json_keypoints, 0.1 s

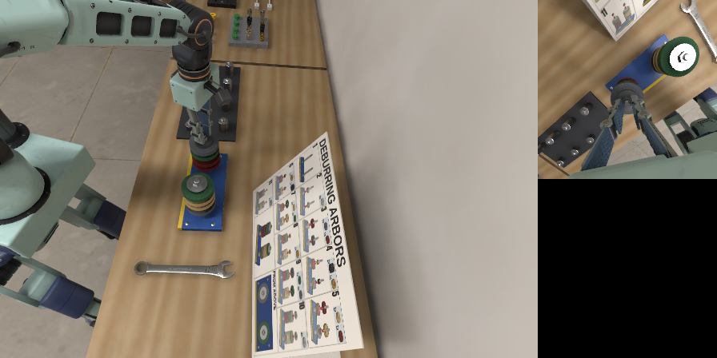R 367 265 168, -1 0 -100, -20 -98 0, 18. Base. Camera 600 -221 758, -6 56 -83, 97 23 9
{"arm": {"points": [367.8, 264.9, 288.0, 370.5, 284.0, 168.0, 362.9, 246.8, 167.9]}, "base": [0.0, 0.0, 0.000]}

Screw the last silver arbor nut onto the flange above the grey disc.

{"arm": {"points": [368.7, 264.9, 289.0, 378.6, 277.1, 169.2, 360.2, 254.4, 168.9]}}
